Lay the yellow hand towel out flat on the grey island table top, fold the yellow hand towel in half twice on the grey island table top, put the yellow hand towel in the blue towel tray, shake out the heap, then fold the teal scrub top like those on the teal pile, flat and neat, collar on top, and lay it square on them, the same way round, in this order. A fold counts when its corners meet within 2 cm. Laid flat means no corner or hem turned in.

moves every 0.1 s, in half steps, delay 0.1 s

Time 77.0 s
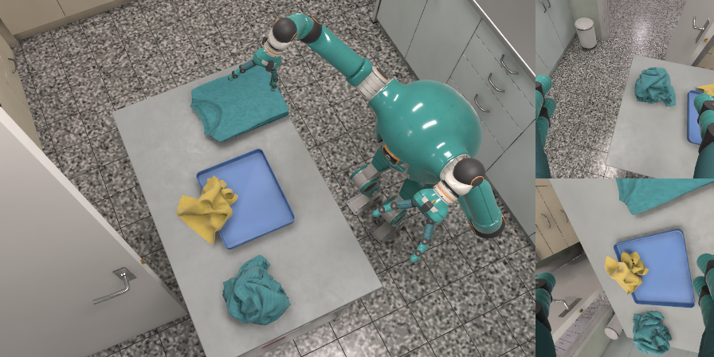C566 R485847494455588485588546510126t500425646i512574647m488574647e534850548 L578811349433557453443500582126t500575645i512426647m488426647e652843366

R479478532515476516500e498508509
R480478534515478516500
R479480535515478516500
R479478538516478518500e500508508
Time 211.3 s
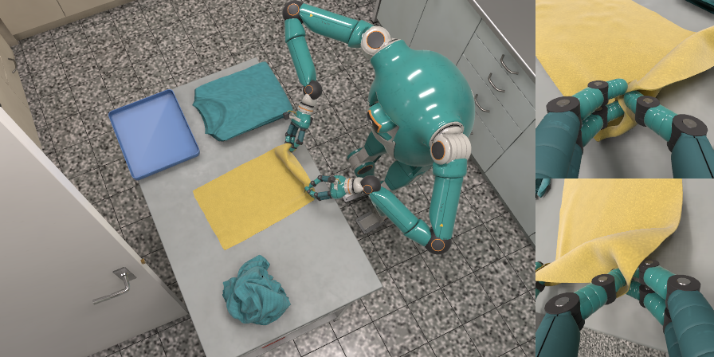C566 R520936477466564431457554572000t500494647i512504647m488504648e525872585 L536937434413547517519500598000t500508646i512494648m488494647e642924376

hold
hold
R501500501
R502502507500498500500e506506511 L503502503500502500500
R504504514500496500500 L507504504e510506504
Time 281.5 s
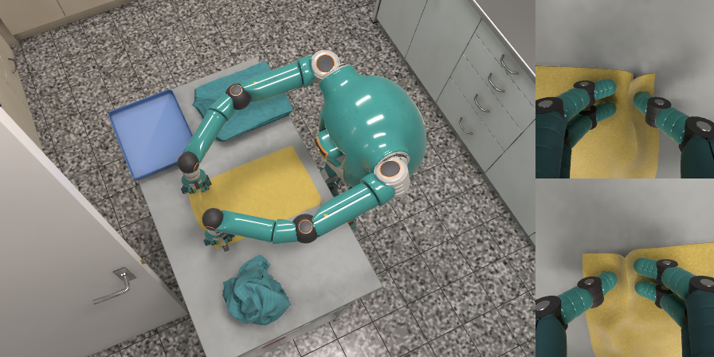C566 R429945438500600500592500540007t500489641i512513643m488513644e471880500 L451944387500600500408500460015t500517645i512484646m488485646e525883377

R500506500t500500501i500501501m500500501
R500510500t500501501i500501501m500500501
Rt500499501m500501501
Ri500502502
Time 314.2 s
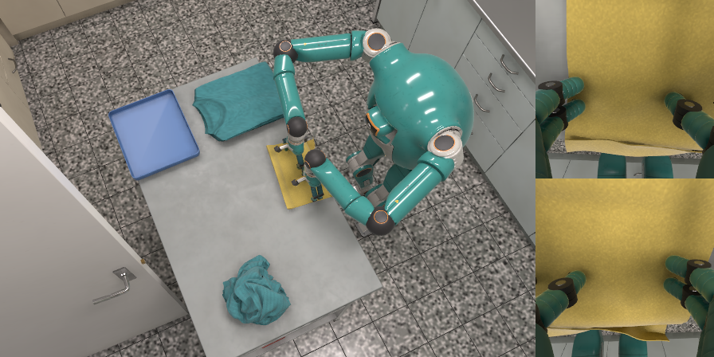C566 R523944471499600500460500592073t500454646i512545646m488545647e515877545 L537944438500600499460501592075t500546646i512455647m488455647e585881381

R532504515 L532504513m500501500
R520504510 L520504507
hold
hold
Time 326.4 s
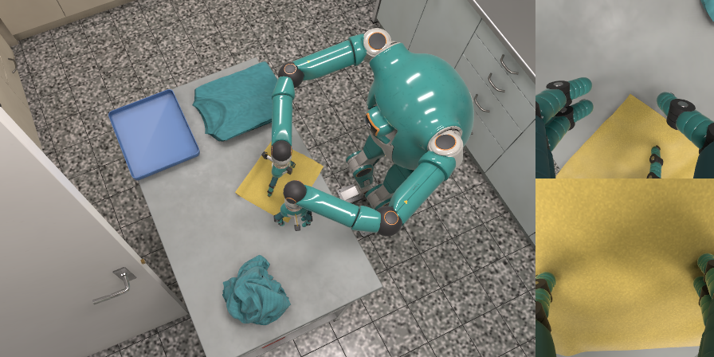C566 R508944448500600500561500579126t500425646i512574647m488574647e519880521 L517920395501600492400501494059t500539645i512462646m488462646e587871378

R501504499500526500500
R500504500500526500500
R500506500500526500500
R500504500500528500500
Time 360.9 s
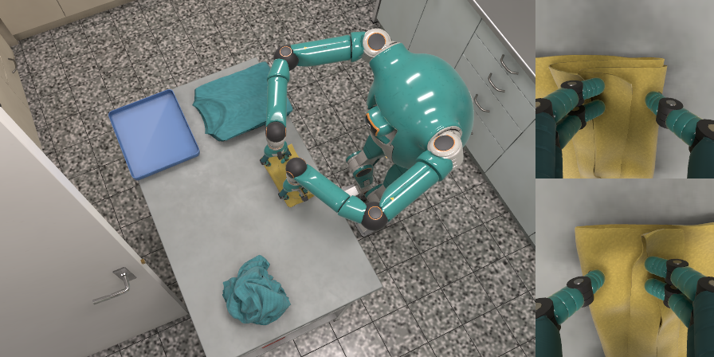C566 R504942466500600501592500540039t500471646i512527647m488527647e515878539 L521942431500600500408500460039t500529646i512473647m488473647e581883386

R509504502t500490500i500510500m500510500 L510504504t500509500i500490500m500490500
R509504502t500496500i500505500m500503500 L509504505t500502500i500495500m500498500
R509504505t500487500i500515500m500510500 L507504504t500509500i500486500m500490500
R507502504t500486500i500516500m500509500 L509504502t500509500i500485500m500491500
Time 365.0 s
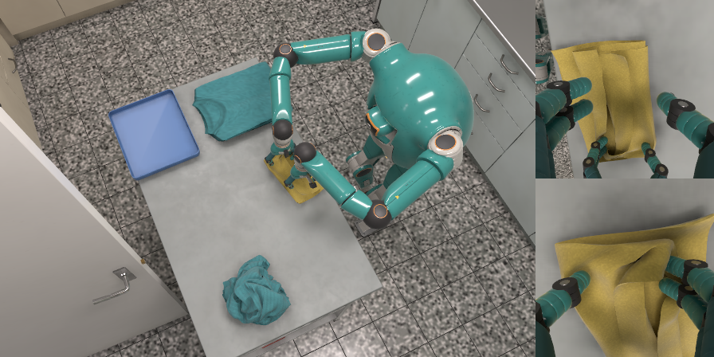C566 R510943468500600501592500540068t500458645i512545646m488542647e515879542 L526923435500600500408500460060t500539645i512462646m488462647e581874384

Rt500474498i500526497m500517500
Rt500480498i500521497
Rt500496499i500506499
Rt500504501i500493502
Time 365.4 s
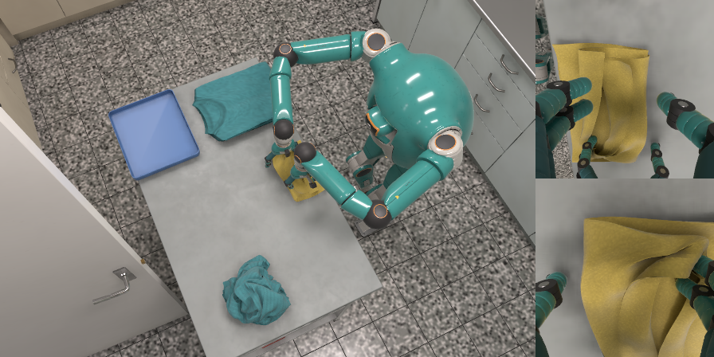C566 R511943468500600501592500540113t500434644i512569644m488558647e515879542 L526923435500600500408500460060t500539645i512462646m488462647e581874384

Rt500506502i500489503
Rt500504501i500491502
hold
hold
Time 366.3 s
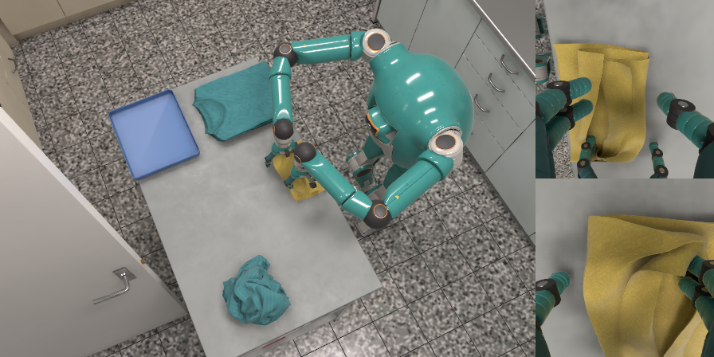C566 R511943468500600501592500540104t500439646i512561646m488559647e515879542 L526923435500600500408500460060t500539645i512462646m488462647e581874385

L508542515501500499500t500491499i500507499m500507499
L508542515t500493500i500507500m500507500
L508542515t500489500i500512500m500512500
L505540515t500498500i500502500m500502500
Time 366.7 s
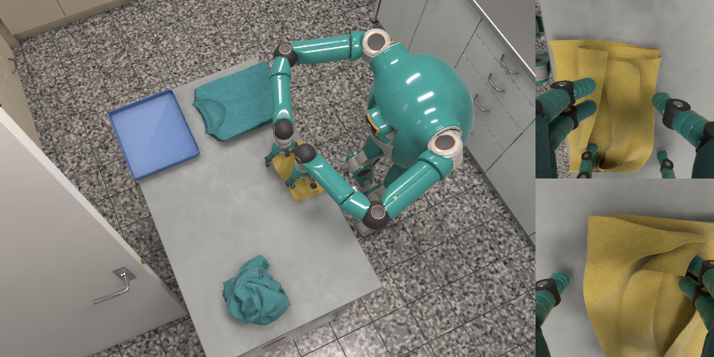C566 R511943468500600501592500540104t500439646i512561646m488559647e515879542 L528932438501600500408501460046t500532645i512468646m488469646e580879385

L503534508t500491498i500507499m500507499
L503526503t500496500i500504500m500504500
L503524500t500494499i500505499m500506499
L501522499t500500502i500501501m500502501
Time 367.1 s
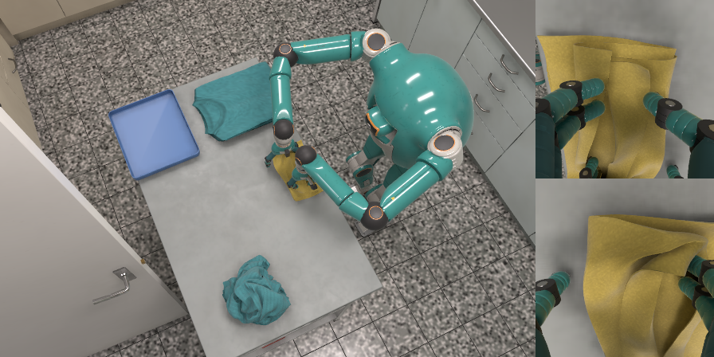C566 R511943468500600501592500540104t500439646i512561646m488559647e515879542 L529938440501600500408501460033t500524644i512475646m488475646e581882386

L500514500t500497500i500503500m500503500
Lt500490497i500508498m500508498
Lt500501500i500501500m500499500
Lm500498501
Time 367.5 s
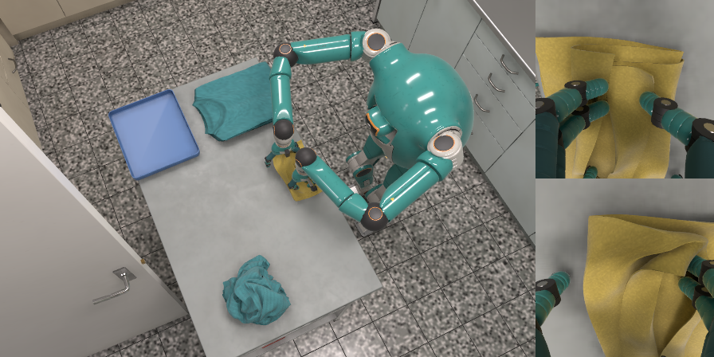C566 R511943468500600501592500540104t500439646i512561646m488559647e515879542 L529941440501600500408501460020t500518643i512480645m488481645e581884386

hold
Li500498501
Lm500499500
L500502500
hold
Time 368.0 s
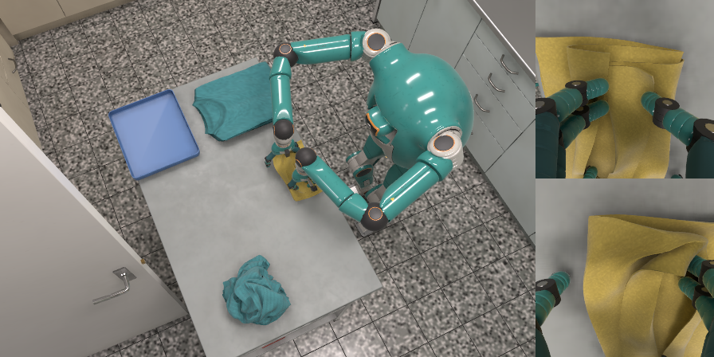C566 R511943468500600501592500540104t500439646i512561646m488559647e515879542 L529941440501600500408501460029t500524645i512477647m488478647e581884386

L500504500
hold
L500504500
hold
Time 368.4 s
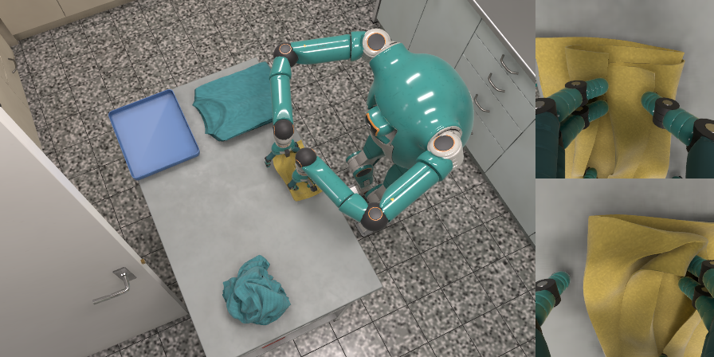C566 R511943468500600501592500540104t500439646i512561646m488559647e515879542 L529942440501600500408501460030t500524645i512477647m488477647e581884386

L500504500
hold
hold
hold
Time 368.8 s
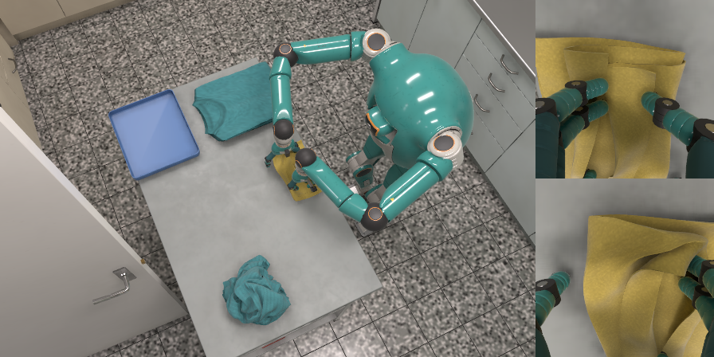C566 R511943468500600501592500540104t500439646i512561646m488559647e515879542 L529943440501600500408501460030t500524645i512477647m488477647e581884386

R503500503 L504502501
R509502505 L512502505
R513502506 L517502508
R516502506 L520504507
R514504505 L519502506
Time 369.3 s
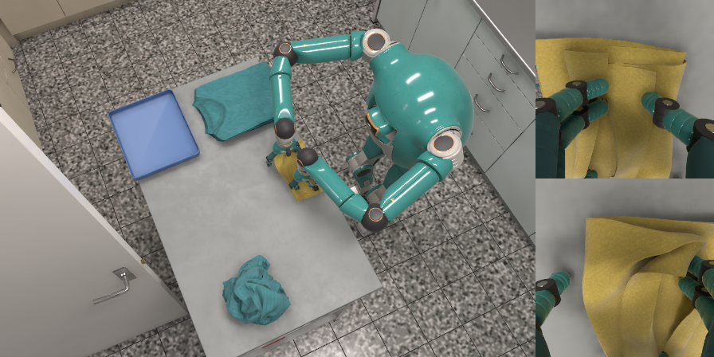C566 R513943469500600501592500540103t500439646i512560646m488559647e515879544 L531943441500600500408500460029t500524645i512478646m488477647e582885385

R514504505 L517502508
R513502506 L517502508i500498501
R515502508 L517502508
R512502505 L514502505i500497501
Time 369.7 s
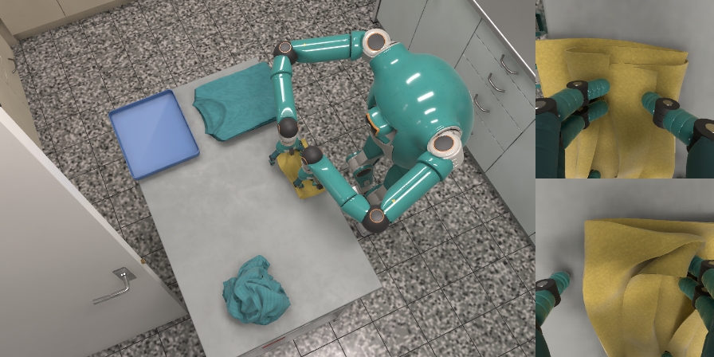C566 R516944471500600501592500540103t500439646i512560646m488559647e515879545 L535943442500600500408500460029t500524645i512479646m488477647e582885384

Rm500501500 Lt500500501
hold
R500502500 L500502500i500496501
Ri500500501
R504500501 L500496500i500496501
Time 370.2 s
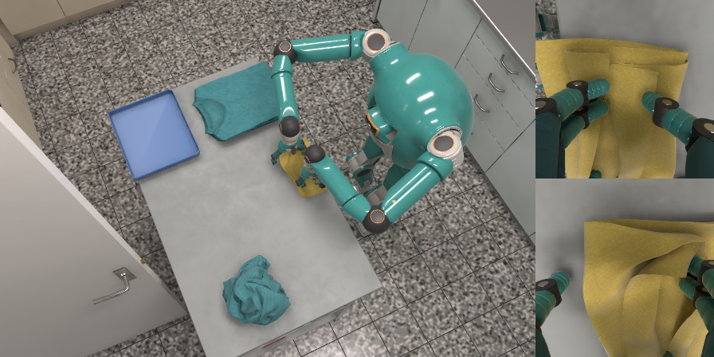C566 R517944471500600501592500540104t500439646i512560646m488560647e515879545 L537943443500600500408500460029t500524646i512478646m488477647e583885384

R507496504 L500486500i500496501
R507494504 L500478500
R509492502 L500476500i500501500
R511492502 L500476500
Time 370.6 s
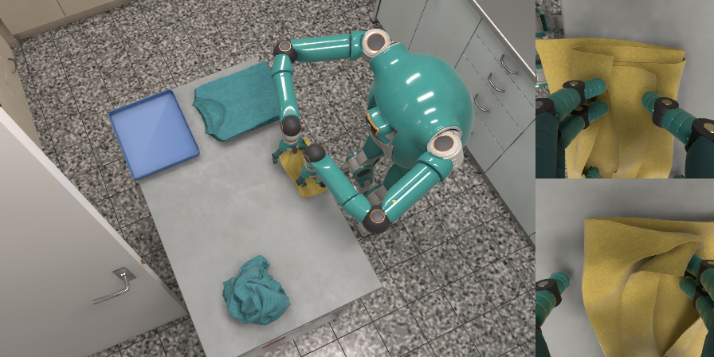C566 R518943472500600501592500540104t500439646i512560647m488560647e515878546 L537940443501600500408501460031t500524646i512474647m488477647e582883384

R510492504t500501500i500501499 L501478499t500500499i500502499
R510482507499500504500t500505500i500493499m500496500 L504476498499500504500
R512470508495500512500t500506500i500496500m500495500 L507474498495500512500
R512460511492500515500t500511500i500489500m500489500 L508470500494500516500
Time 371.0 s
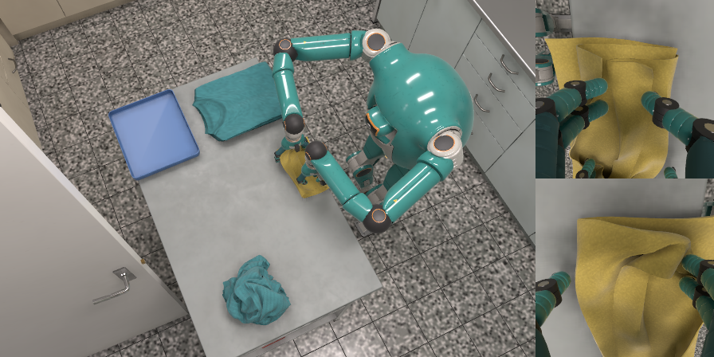C566 R520939473497600500592503540099t500442646i512557647m488558647e515876548 L537935443498600499408498460030t500524645i512477646m488477647e583880383

R513458512492500515500i500488500m500489500 L511470499494500516500
R515458513494500516500t500507500i500489500m500489500 L511470499492498515500
R515460513494500516500t500505500i500488500m500488500 L511470499492498515500
R512458514494500516500t500505500i500488500m500488500 L510470501494500516500
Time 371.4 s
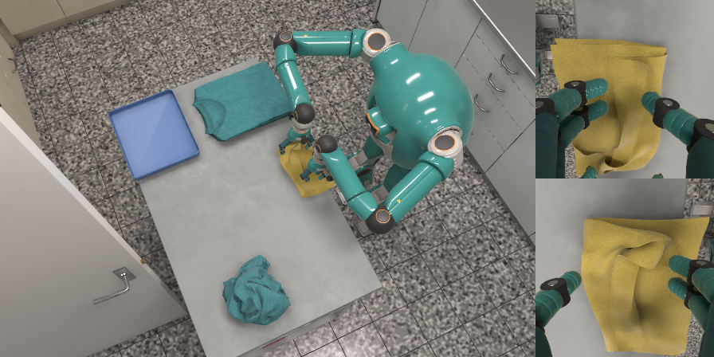C566 R523930475485599494591516539077t500451646i512545647m488546647e515871552 L539928442486599494410485460030t500524645i512477646m488477647e584876381

R513458512492500515500t500506500i500488500m500488500 L510472501494500516500
R510470509495500512500t500507500i500488500m500488500 L508480500495500512500
Rt500508500i500495500m500495500
R499498501t500511500i500495500m500495500 L500498500
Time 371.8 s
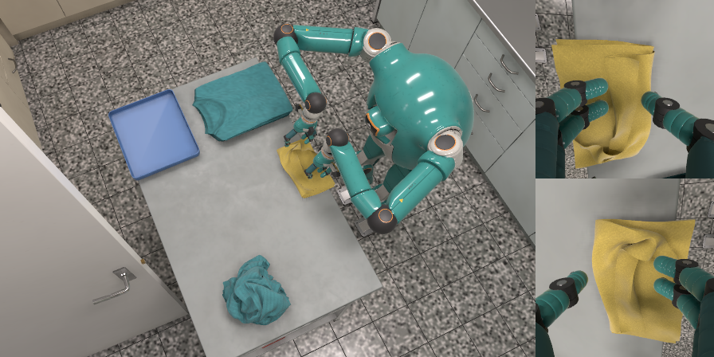C566 R525923478476596489588527538056t500459646i512531647m488532647e516867555 L541923442476597490412474461030t500524645i512477646m488477647e585873380

Rt500504500i500499500m500499500
R500500500t500505499i500493499m500493499
Rt500504500i500499500m500498500
Rt500505500
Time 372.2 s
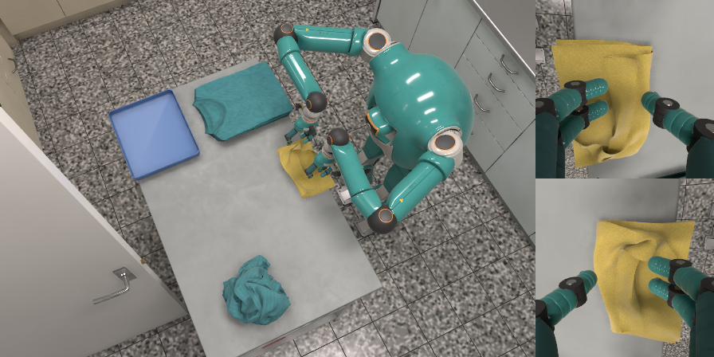C566 R525923478476596490588526538044t500466645i512527647m488528647e516867555 L541923442477597490412475461030t500524645i512477646m488477647e585873380

R501502499t500502500i500499500m500499500 L500502500
Rt500508498i500494498m500493498
Rt500501500i500501500m500501500
Rm500502500
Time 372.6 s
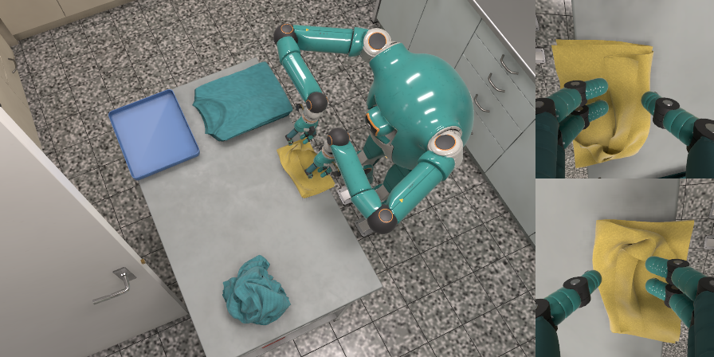C566 R525923477476597490589526539035t500472645i512524646m488524646e515867554 L541923442477597490412475461030t500524645i512477646m488477647e585873380

Rt500498501i500504501
R499502499500500497500i500501500m500501500 L497502500501500499500t500497500i500503500m500503500
R494510489504500490500t500505499i500495499m500496499 L489512498504500490500t500496499i500503499m500504499
R489518479508500483500t500504500i500496500m500496500 L481522497506500481500t500497500i500503500m500504500
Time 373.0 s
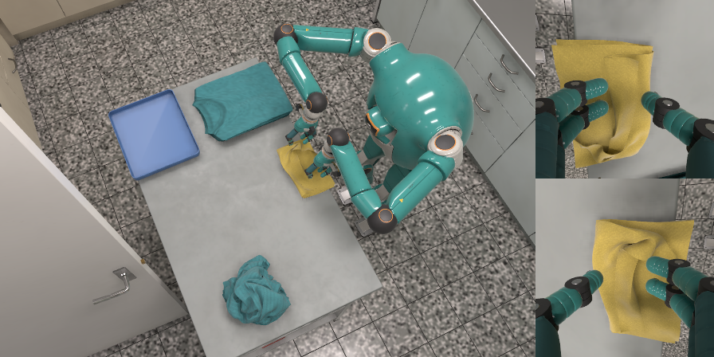C566 R525924477478597490589525539039t500471645i512527646m488527646e515868554 L540923442478597491411476461028t500523645i512478646m488478647e584874381

R486524477509500478500t500504500i500496500 L476526494510500477500t500496500i500504500m500504500
R485524478509500478500t500504501i500496501m500497501 L476524494510500477500t500497501i500503501m500504501
R485522478509500478500t500504500i500496500m500496500 L477522493510500477500t500496500i500504500m500505500
R485522475509500478500t500505500i500495500m500495500 L477524493509502478500t500496500i500504500m500505500
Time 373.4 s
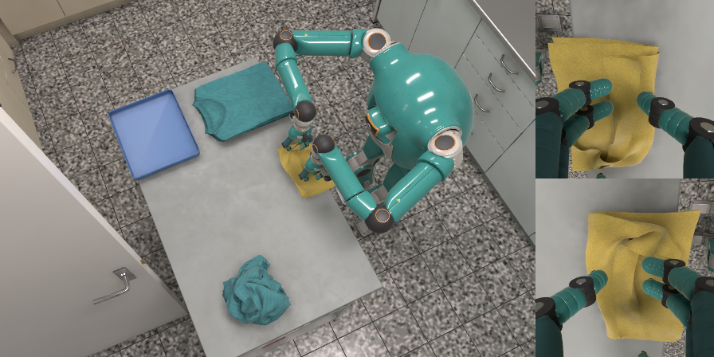C566 R523929472493600497591508540029t500477645i512522647m488523646e515872547 L536929441495600497409494460019t500519645i512481646m488483647e582878383

R485522475507500480500t500505500i500495500m500495500 L477524493509502478500t500496500i500505500m500505500
R486522477509500481500t500505500i500495500m500491500 L477524493509500478500t500496500i500504500m500505500
R486522477510500480500t500505500i500495500m500496500 L477524495510500477500t500496500i500504500m500505500
R486520479507500480500t500505500i500495500m500495500 L479524497510500480500t500496500i500505500m500506500
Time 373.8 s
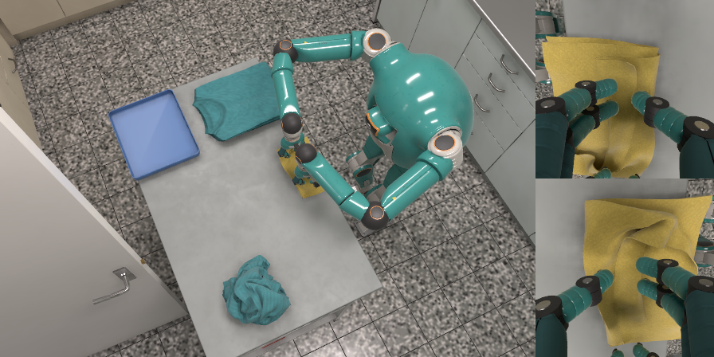C566 R520933468507600503592493540019t500482645i512517647m488518647e515875541 L532933440510599504409510460011t500515645i512486646m488488647e580880386

R492514488t500505500i500495500m500496500 L487514496t500496500m500505500
Rt500503499i500497499m500497499 Lt500496500i500505500m500505499
R501498501500500500500t500509496i500492497m500492497 L500498500500500500500t500496500i500505500
Rt500503499i500497499m500498499 Lt500496500i500505500m500502500
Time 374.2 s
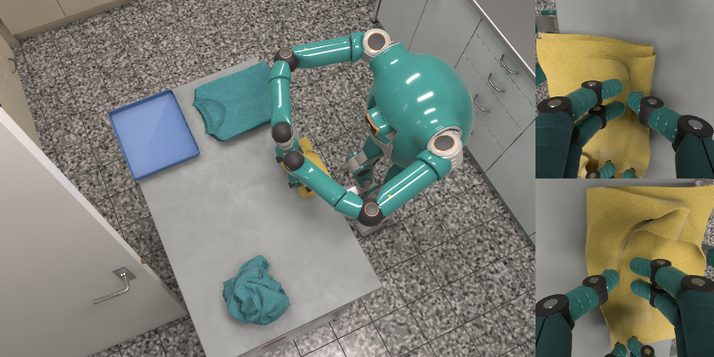C566 R519936465516599506590483539007t500488645i512512646m488512646e516877536 L529936440519598508410521461000t500509645i512491647m488494647e578882390

Rt500507497i500494498m500495498 Lt500498499i500501499m500502499
Rt500510496i500492497m500493497 Lt500492496i500506497m500507497
Rt500499501i500501501m500501501 Lt500486493i500510495m500512495
R499500499t500493504i500505503m500504503 Lt500483491i500513494m500514493
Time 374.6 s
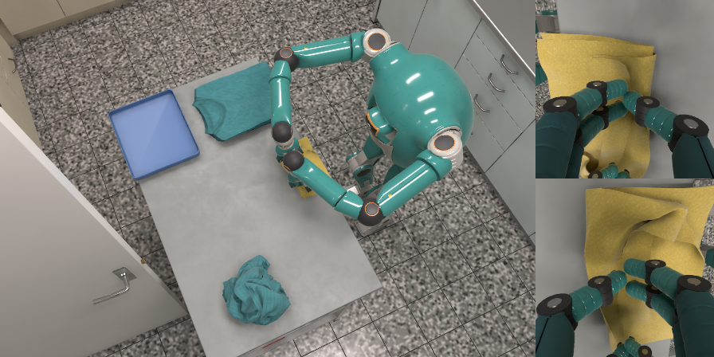C566 R519935465516598506590483539000t500496641i512505644m488506644e516877536 L529936440519598508410521461000t500505644i512496645m488497646e578882390

R497500500m500505503 Lt500485492m500513494
Rt500495502
hold
Ri500501500
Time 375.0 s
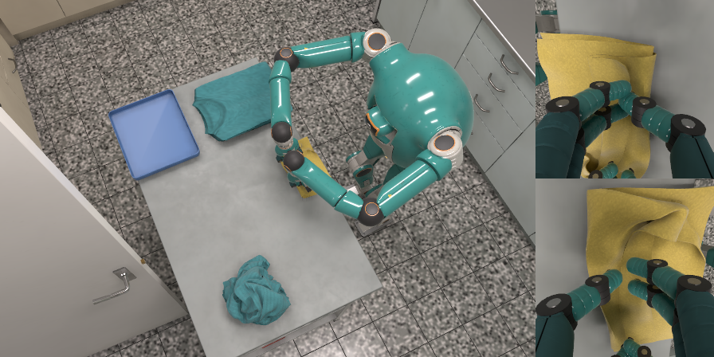C566 R518935465516598506590483539005t500488646i512510647m488511647e516877536 L529936440519598508410521461000t500503643i512498645m488499645e578882390

hold
R499504499 L500506500t500490495i500507497m500509496
R500512497 L501512501t500487493i500509496m500511495
R500518497501498501500 L500516503t500489494i500508496m500509495
R500518497 L499516501t500495498i500503499m500504498
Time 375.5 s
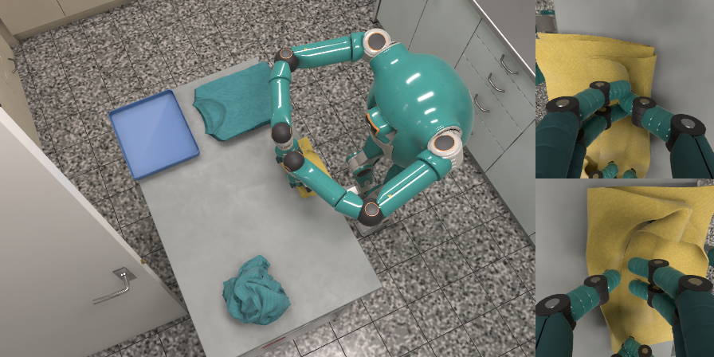C566 R518938465516599507590483540006t500488646i512511647m488511647e516878535 L529938440519598508410521461000t500503643i512497645m488498646e578883390

R501518499 L499516501t500506501i500494501m500494500
R501520499 L500514500t500508502i500492502m500492501
R501514499 L500510500m500493501
Li500496501m500495501
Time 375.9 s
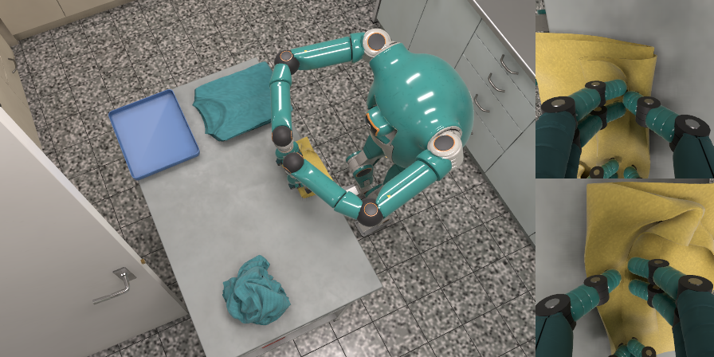C566 R518941465515599507590483540006t500488646i512511647m488511647e516880535 L529941440519598508410521461000t500509645i512492646m488493646e578885390

hold
Lt500501500
hold
R500502500 L500502500
R500504500 L500504500
R500506500 L501506501
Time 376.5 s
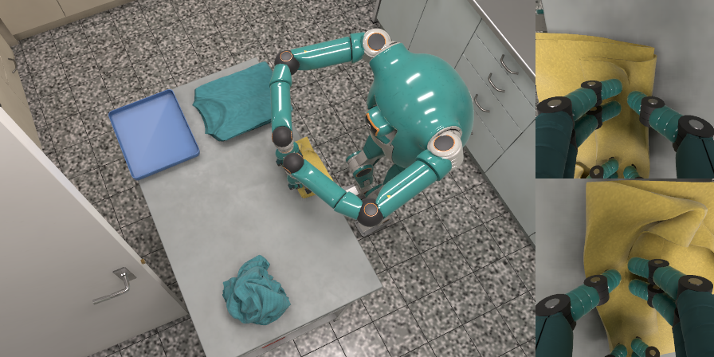C566 R518942465515599507590483540006t500488646i512511647m488511647e516880535 L529942440519598508410521461004t500511645i512490647m488489647e578885390

R500506500 L501506501
R500506500 L500506500499500499500
R501504501 L501506499
R501504501 L501504499t500501501
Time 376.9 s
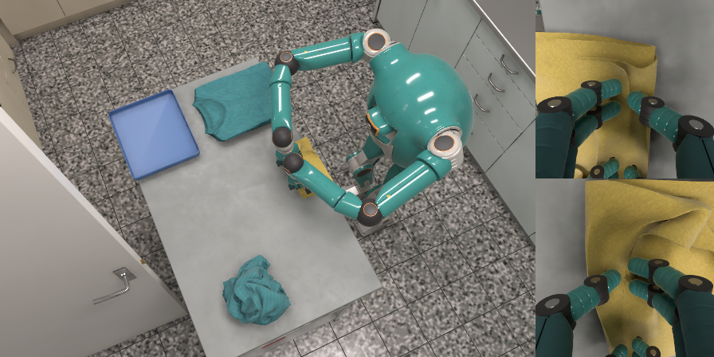C566 R519943465515599507590483540006t500488645i512511647m488511647e516881535 L529943440520598508410521461004t500511645i512490647m488489647e578885391

R500506500 L503506500
R500508500 Lt500502501
Rt500500501
Rt500500501 L500506500
Rt500499501 Lt500503501
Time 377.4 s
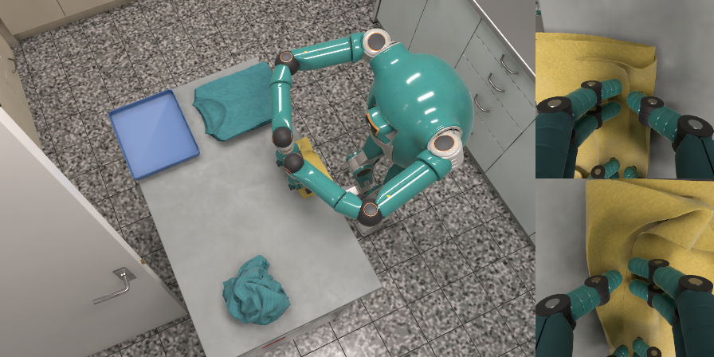C566 R518943465515599507590483540003t500490645i512511647m488511647e516881535 L529943440519598508410521461004t500510645i512490647m488489647e578886390

hold
R501504501t500497501
Lt500504501
R497504500 L499504499500500500500
R490504496 L491506495500500506500t500504502
R480506493500502500500t500496502 L483506492498500509500
R475506491499502501500 L477506490498498509500t500505503
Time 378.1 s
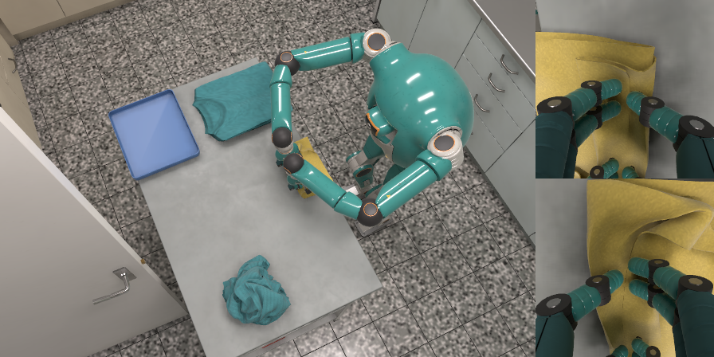C566 R518943464515599507590483540003t500490645i512511647m488511647e516881535 L529943440518598508410519461003t500510644i512489647m488489647e578886390

R474506490497500503500 L475506488497498506500t500506503
R475508488497500506500t500494503i500499500 L475508488497500506500
R475508488497500506500m500499500 L475508488497500506500t500507503
R475508491497500506500t500493503 L475508488497500506500
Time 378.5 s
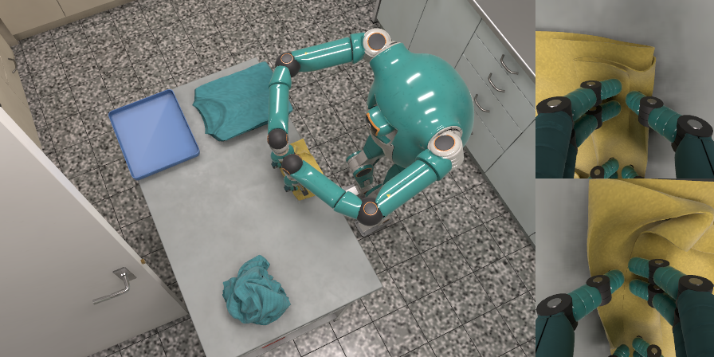C566 R513943462512599505591486540003t500491645i512511647m488511647e516881532 L523943438512599506409513460003t500509645i512489647m488489647e577885391

R477508493497500506500t500489503i500502500m500502500 L480508490t500511502i500497500m500497500
R489510498497500506500t500489502i500503499m500503499 L490508493499500504500t500512502m500496500
R500508500499500504500t500486502i500506499m500506500 L500508500497500506500t500514502i500494500m500494500
R504506504499500504500t500485502i500508500m500508500 L506506503497500506500t500515502i500492500m500492500
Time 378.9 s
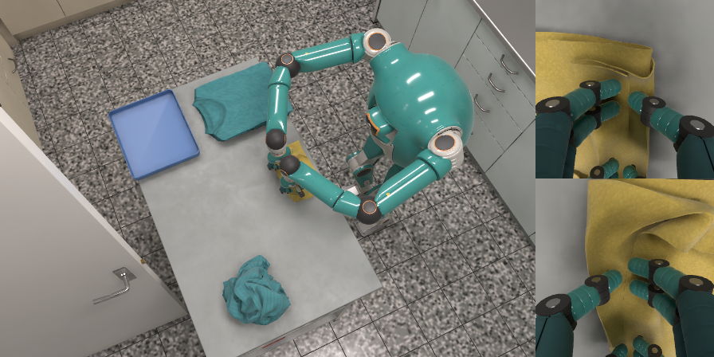C566 R510943461509600503591491540006t500488645i512512646m488512646e516880533 L520943436508600504409509460008t500513645i512489646m488488646e577884391

R504506504499502504500t500484502i500509500m500509500 L507504501497500503500t500516501i500489500m500491500
R504508504t500484501m500507500 L507506501499500501500t500516501i500489500m500490500
R507506504500500503500t500484501i500506501m500506501 L507506501499500501500t500515501i500488501m500489500
R507506504t500486501 L507504501499500501500t500513501i500489501m500490500
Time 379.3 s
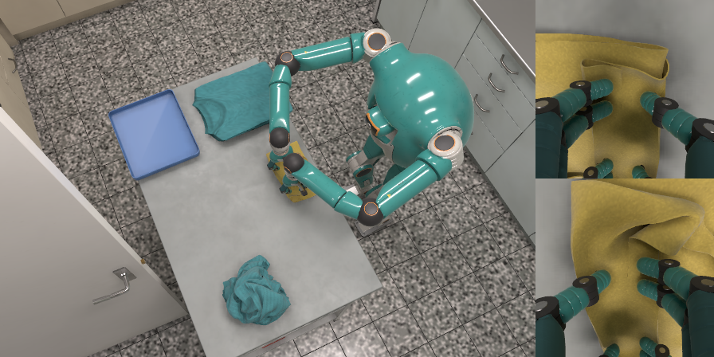C566 R511943461506600502592494540026t500477645i512520646m488520646e516880534 L522943437506600503409506460028t500525645i512480646m488480646e578884390

R504506504 L504504501499500501500m500496500
R502508504500500500500t500498500i500498500m500498500 L503506500t500494499i500504499m500506499
Rt500510498i500493498m500493498 Lt500482496i500513498m500514498
R499506501t500519495i500488496m500488496 Lt500476493i500518496m500518496
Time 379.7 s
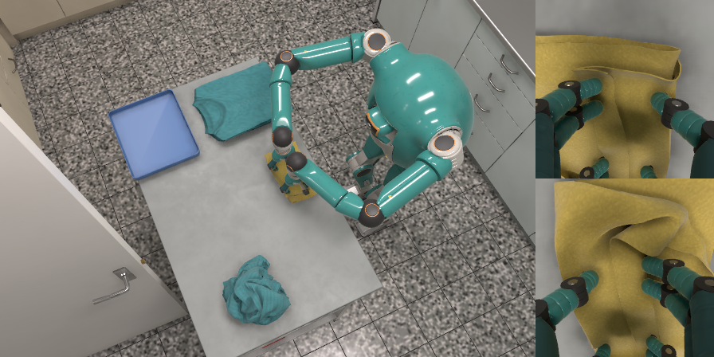C566 R512943462504600502592496540039t500467645i512523647m488523647e516880535 L523943437504600502408504460042t500532645i512473646m488473646e578884389

Rt500522494i500487495m500486495
Rt500514496i500491497m500491497 Lt500491497i500509498m500508498
Rt500503500i500497500m500497500 Lt500500502i500502501m500502501
Rt500497503i500501502m500501502 Lt500504504i500499502m500499502
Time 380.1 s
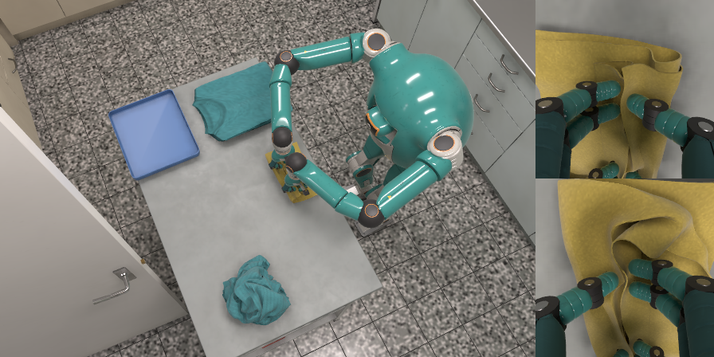C566 R512944462504600502592495540004t500488640i512510642m488509642e516880535 L523944437504600502408505460004t500510639i512489643m488489643e579884389

Rt500495504i500502503m500502503 Lt500505504i500497502m500498502
R500502500t500496503i500502502m500502502 Li500498502
Rt500497502 Lt500503502i500498502
Ri500501501 Lm500498501
Rm500501501
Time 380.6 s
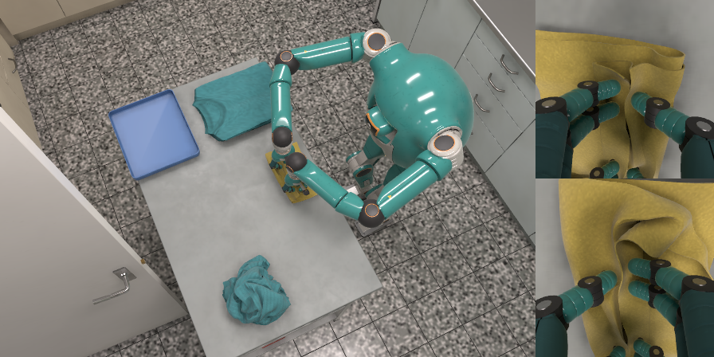C566 R512944462504600502592495540010t500484644i512511645m488510645e516880535 L523943437504600502408505460010t500515644i512488645m488488645e579884389

hold
Rt500497501 Lt500502501i500498501m500499501
Rm500502501
hold
Ri500502501
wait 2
R504504501 L504502501m500498501
R506504503t500496501i500503501m500504501 L509502502t500503501i500496501m500497501
R507504504t500491502i500512502m500513502 L510504504t500510501i500488501m500489501
R510504507t500496501i500509501m500510501 L510504504500500503500t500505501i500493501m500493501
